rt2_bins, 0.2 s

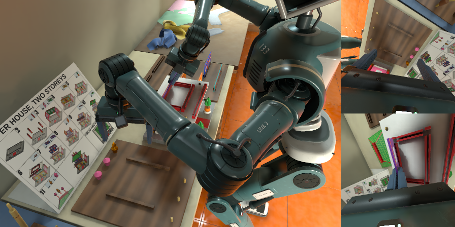R 413 37 189, 41 -5 -91, -91 -1 -41, 3. L 429 394 234, 0 0 -100, 98 21 0, 110. Base. Camera 170 835 749, 23 -72 -65, -95 -30 0

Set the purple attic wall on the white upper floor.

0 135 129 129 128 155 127 254 128 128 128 128 128 128 0 128 128 128
